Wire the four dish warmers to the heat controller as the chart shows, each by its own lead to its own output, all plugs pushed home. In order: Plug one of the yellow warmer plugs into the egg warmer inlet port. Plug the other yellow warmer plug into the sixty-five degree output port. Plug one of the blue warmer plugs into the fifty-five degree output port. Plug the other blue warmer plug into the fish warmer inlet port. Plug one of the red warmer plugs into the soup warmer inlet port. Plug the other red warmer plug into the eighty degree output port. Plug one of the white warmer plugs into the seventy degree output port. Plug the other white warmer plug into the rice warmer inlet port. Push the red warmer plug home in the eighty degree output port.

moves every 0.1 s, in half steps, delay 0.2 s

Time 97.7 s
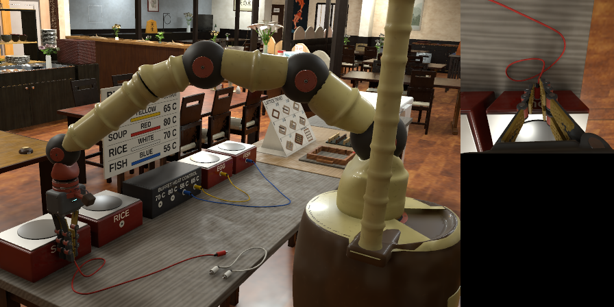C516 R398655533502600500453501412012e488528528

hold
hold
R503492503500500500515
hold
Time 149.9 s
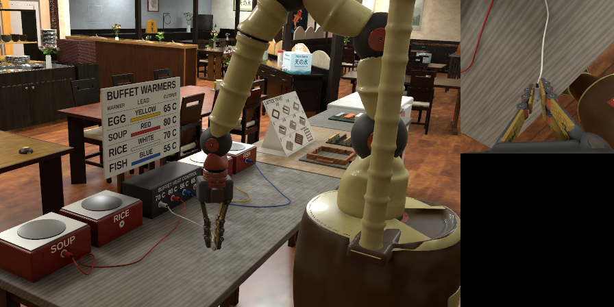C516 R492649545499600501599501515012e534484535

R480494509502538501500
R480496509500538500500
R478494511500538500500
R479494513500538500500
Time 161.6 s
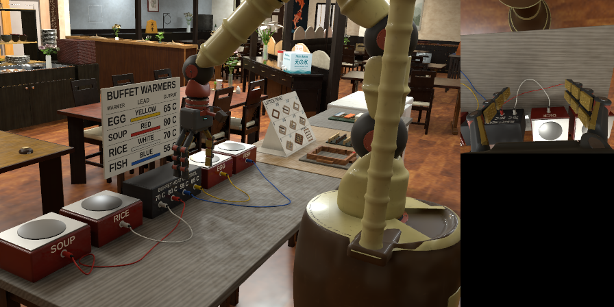C516 R480606566501600501448501414127e556468535

R528480494500502500503
R519484495
R511490499
R507494501
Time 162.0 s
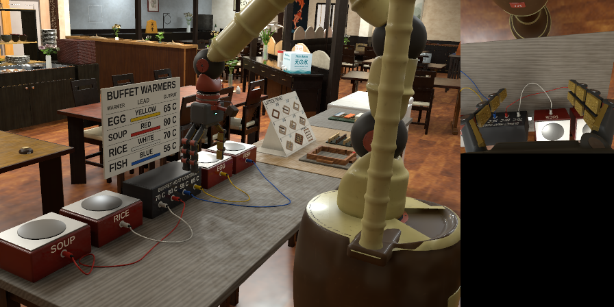C516 R486602565501600500448501415132e562465533

R504496501
hold
hold
hold
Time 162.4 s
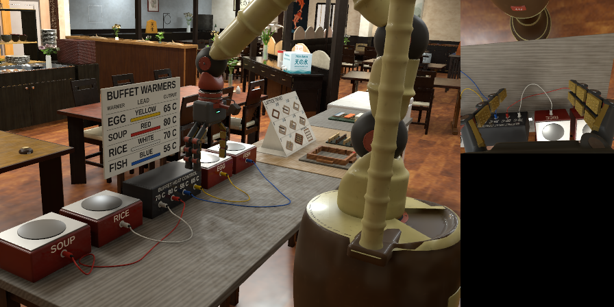C516 R486601565502600500447501415132e562465533

R503498503
R499502507500500500495
R499504514
R498506522500500500490
R496510530
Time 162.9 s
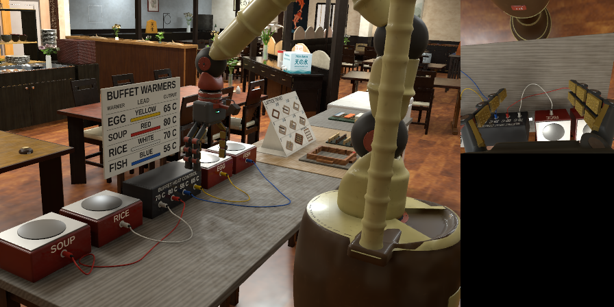C516 R486602566502600500447501415132e561466533

R494514536500498500482
R490518544
R488522550500498500480
R487528557
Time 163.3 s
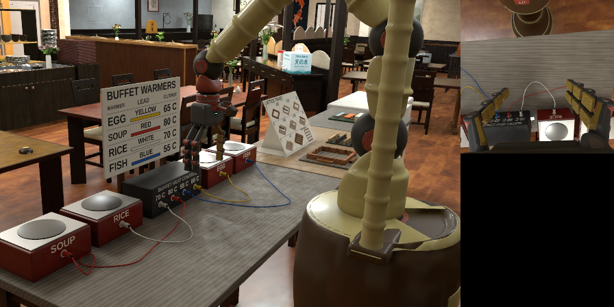C516 R484605573502600500448501414116e557468537

R486532561502498501487
R485534565
R482534566502498501482
R480532569
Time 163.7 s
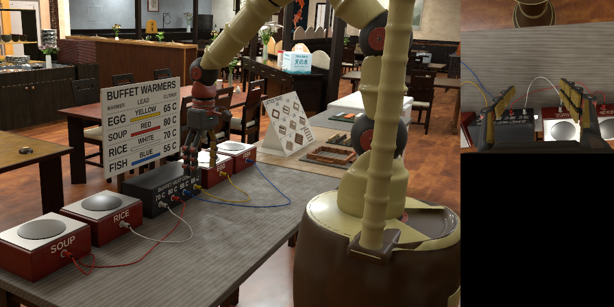C516 R481612585502600500449501414095e549473545

R480530569502498501485
R482528566
R485528565502498501484
R485528565
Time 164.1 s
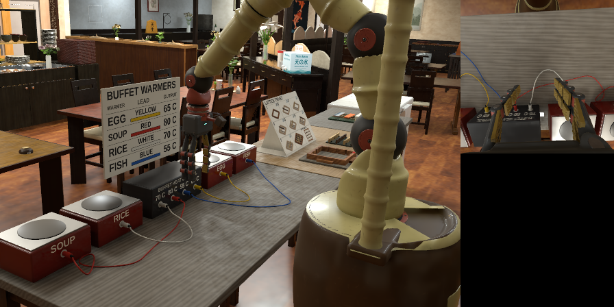C516 R476619598502600500450501413074e542479554

R483530569502498501484
R481532567
R482534566502498501485
R481534564
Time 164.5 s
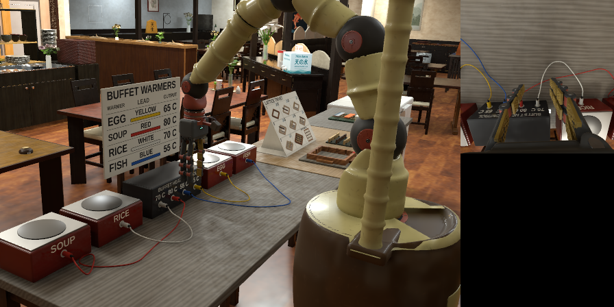C516 R472625612502600499451501413054e535487564

R478534565502498501487
R478536562
R477538559502498501489
R479536550
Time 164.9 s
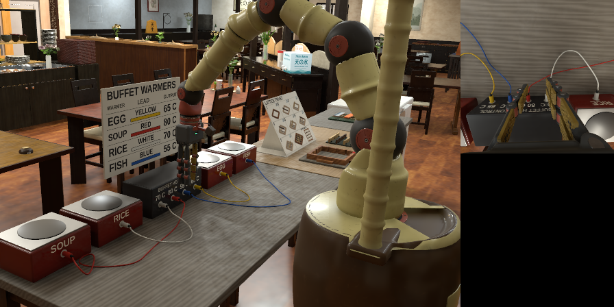C516 R468633625502600499452500412037e530496573

R481534542502498501495
R485532531
R484528526
R485522519
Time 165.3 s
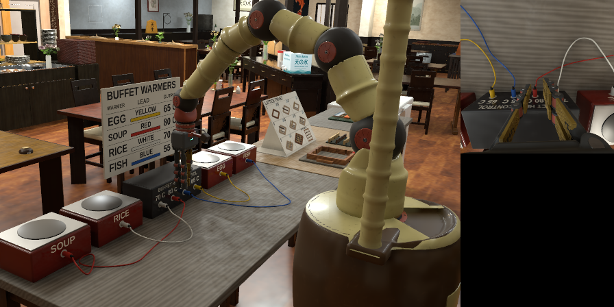C516 R464641634502600499453500412028e525505580

R489516514
R494512508
R497506503502500501503
hold
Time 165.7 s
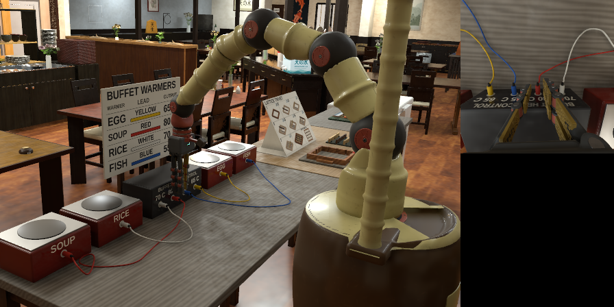C516 R461645637502600500453501412028e523510582

hold
hold
R501496498500500500496
hold
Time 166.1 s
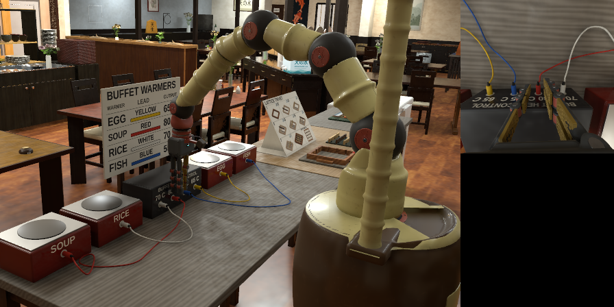C516 R461646637502600500453501412031e523510582

hold
R501498498502500501506
hold
hold
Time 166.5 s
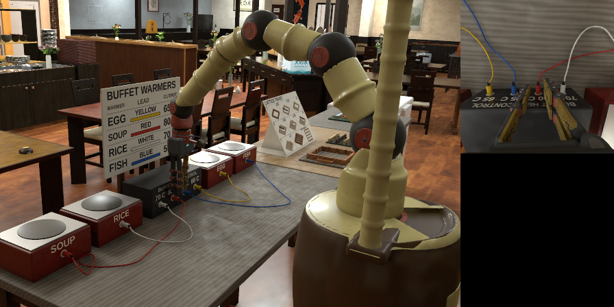C516 R461646637502600500453501412027e523510582

hold
R503496500
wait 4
R503496497
R501496496
hold
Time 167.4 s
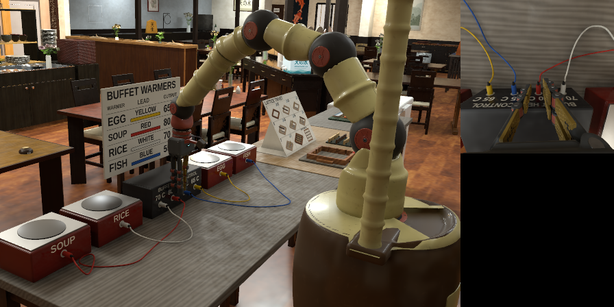C516 R461646637501600500453501412027e523510582

hold
hold
R501500498
R501502498
R500506497
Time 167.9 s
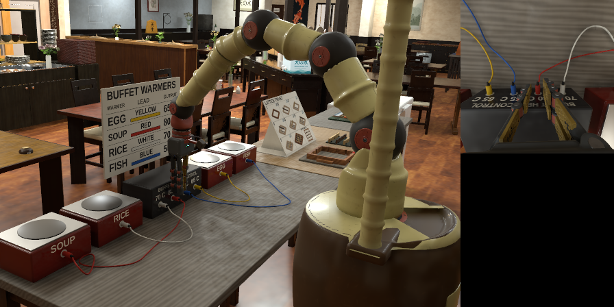C516 R461646637501600501453501412027e523510582

R497508497
R498514496
R500518497
R500522497
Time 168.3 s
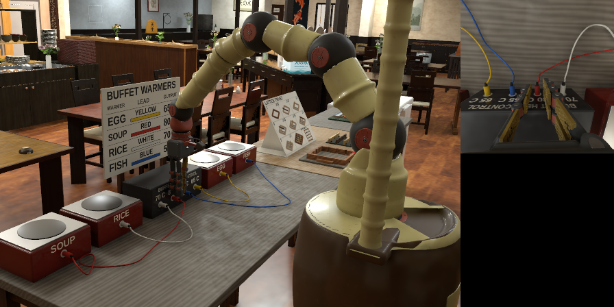C516 R460649637502600500453501412027e522512582

R498522499500500500500
R498520499
R500516500
R502508501
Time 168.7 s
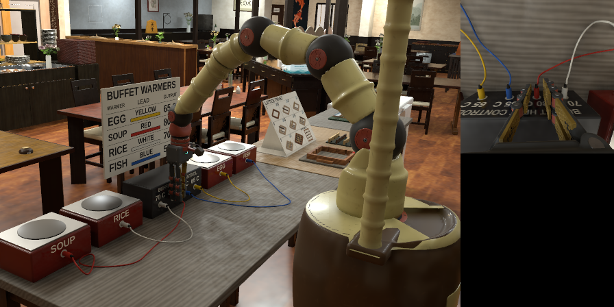C516 R460654637502600500453501412027e520515584

R503504500
hold
hold
R503496500500500500473
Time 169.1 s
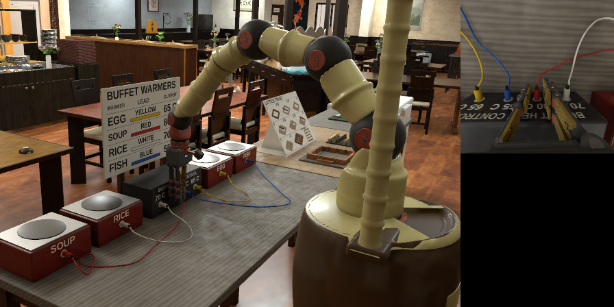C516 R460655637502600500453501412027e520516584

hold
hold
hold
hold
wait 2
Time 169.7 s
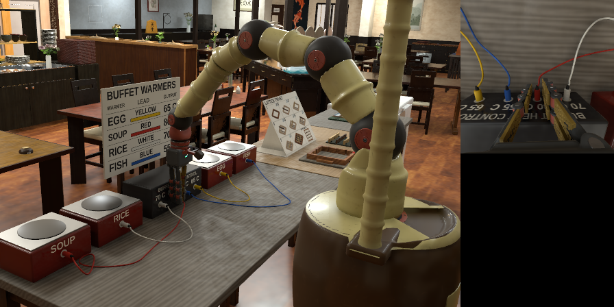C516 R460655637502600500453501412017e520516584

hold
hold
hold
hold
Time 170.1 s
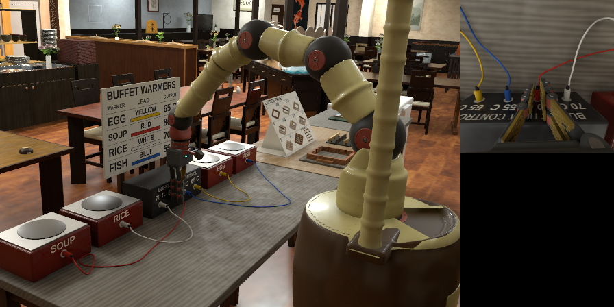C516 R460656637502600500453501412013e520516584

hold
R501496498502500504500
R498498499503500505500
R497496500503500505500
R494496501503500505500
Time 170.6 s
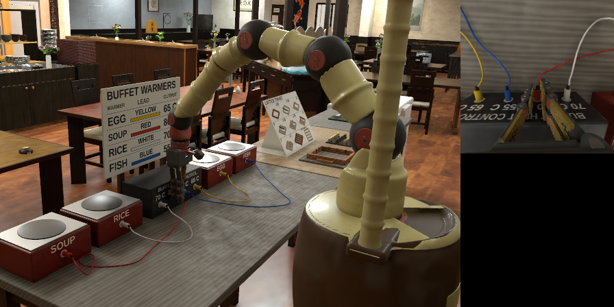C516 R460656637500600501453501412012e520516584

R493496502
R492494504502500504500
R491494505
hold
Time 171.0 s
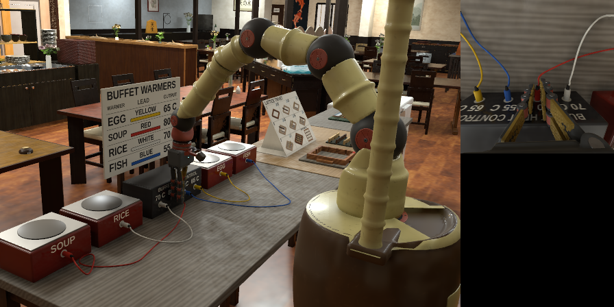C516 R460656637498600502453501412012e521516584

hold
hold
R492494504
hold
R495494503
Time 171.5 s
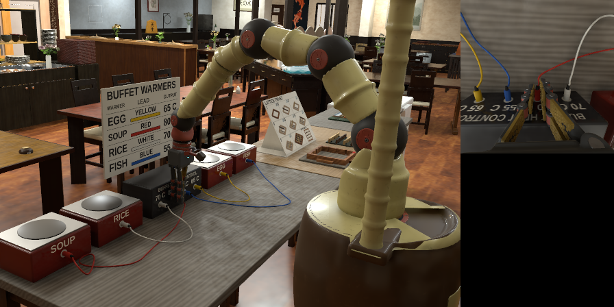C516 R460656637498600502453501412012e521516584

R496494502
R499494502502500501500
R500494500
R501496498
R503496497
hold
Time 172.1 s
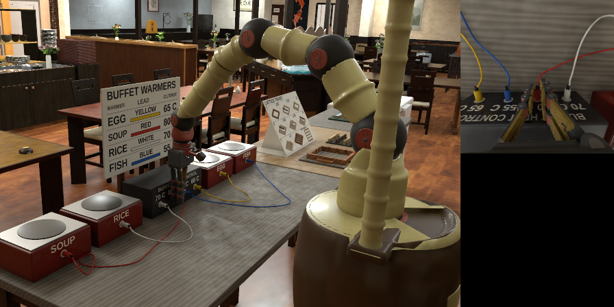C516 R460656637498600502453501412012e521515584

hold
R503494497500500500515
hold
hold
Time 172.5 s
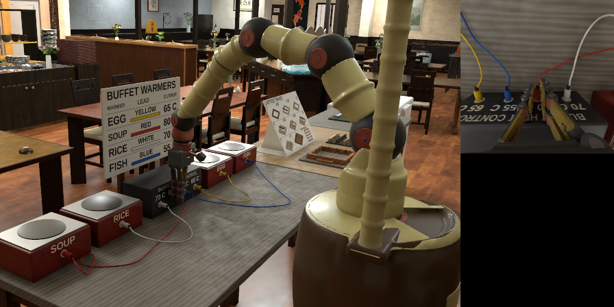C516 R460656637498600503453501412012e521515583

hold
hold
R501498498
hold
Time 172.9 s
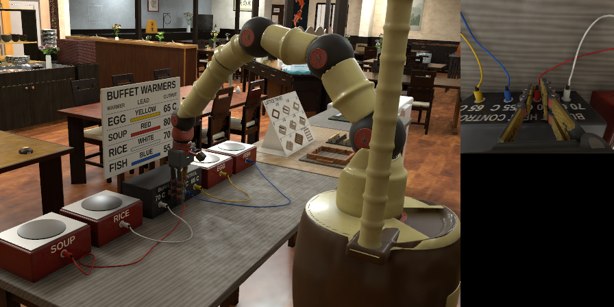C516 R460655637498600503453501412025e521515583

hold
hold
hold
R503492500
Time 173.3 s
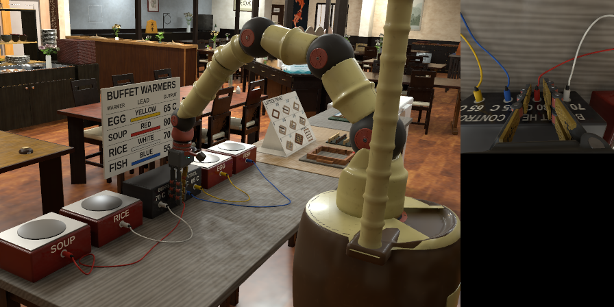C516 R460656637498600502453501412027e521515583

R501486498
R503476497498500499500
R505468494
R508460494
R510454490500500497503
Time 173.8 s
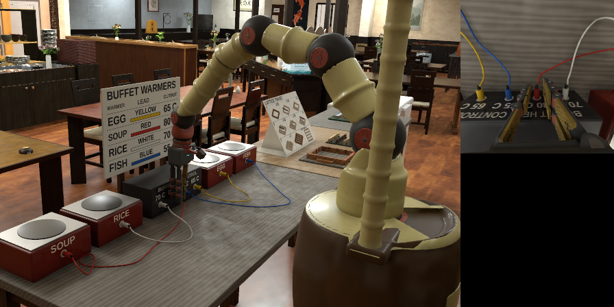C516 R460652636499600502453501412027e522513583

R518448484
R525442476498500496508
R531436466
R532436454497500497518
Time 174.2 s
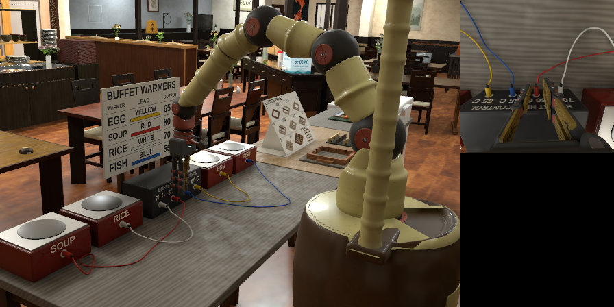C516 R463643634500600502453501412028e525505579

R531442443
R529452436498500499515
R526456431500502497500
R524456429500502497518
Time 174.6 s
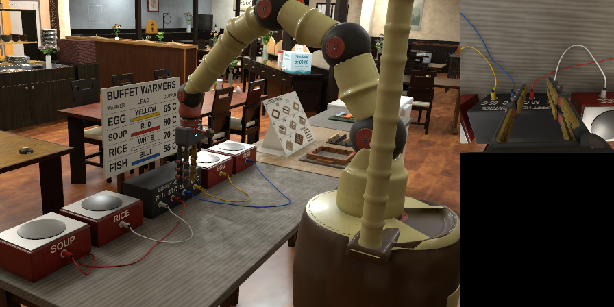C516 R469632624501600501453501412049e532493571

R523456428498502499500
R526456428498502499518
R527458429
R526460431498502499517
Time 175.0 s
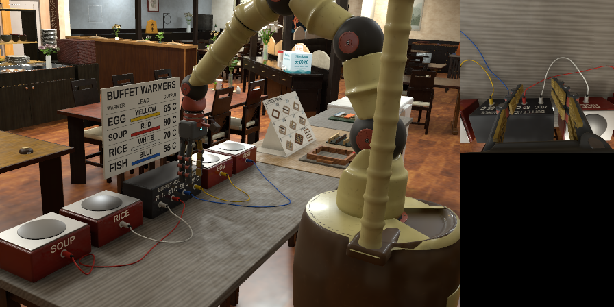C516 R474624609501600501451502413072e538484561

R524462429
R522462425497502500519
R524462424497502500500
R525460425498504499518
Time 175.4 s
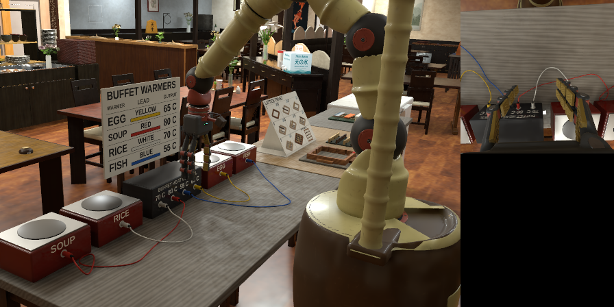C516 R478616595501600501451502413094e545476551

R527460426
R524460427498502499516
R520462431
R517462441497502500511
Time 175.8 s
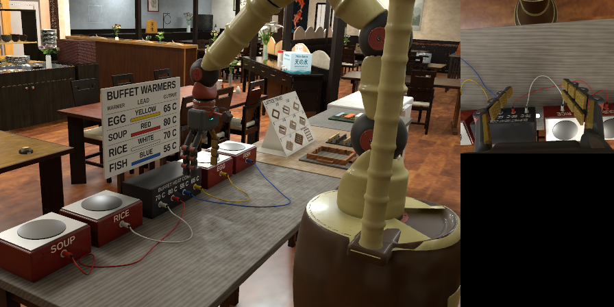C516 R483609580502600501449502414116e553470541

R516470449
R516476456497502500507
R514482465
R509482474498502499503
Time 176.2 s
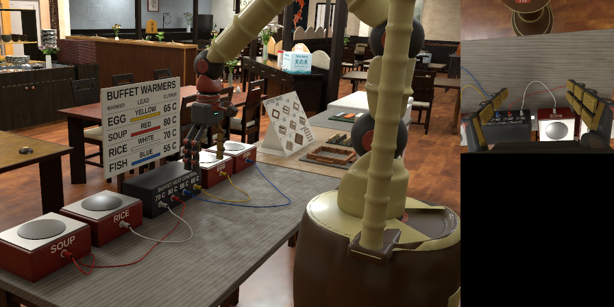C516 R486603569502600501448501415130e560466535

R507488482
R503492490
hold
hold
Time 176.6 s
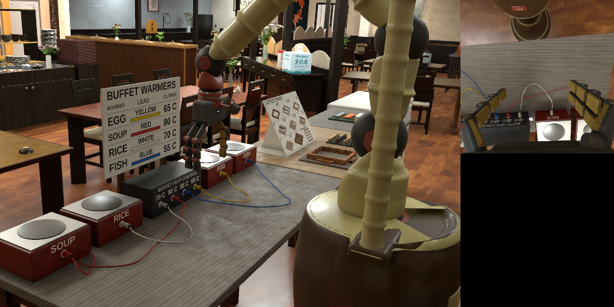C516 R486601565502600500447502415132e562465533

R503496500
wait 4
R505498504
hold
hold
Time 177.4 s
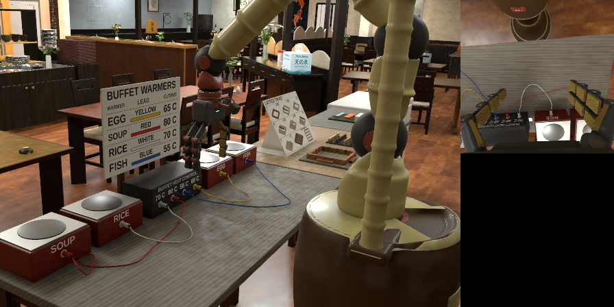C516 R486601564502600500447501415132e562465533

hold
hold
hold
hold
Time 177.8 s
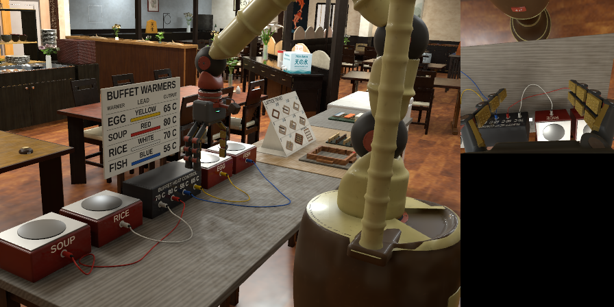C516 R487601565502600500447501415132e562465533

hold
hold
hold
hold
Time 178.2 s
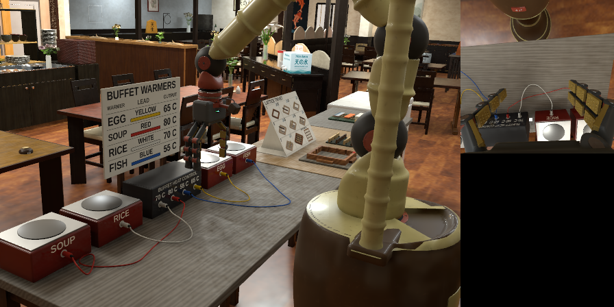C516 R487601565502600500447501415132e562465533

hold
hold
hold
hold
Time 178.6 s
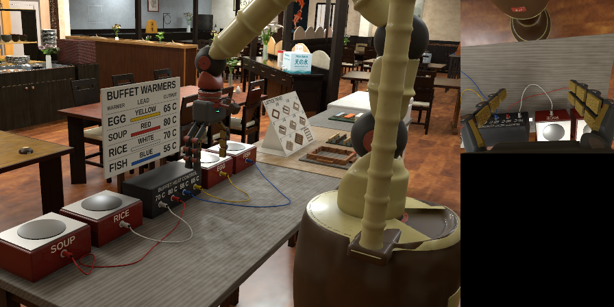C516 R487601565502600500447501415132e562465533

done
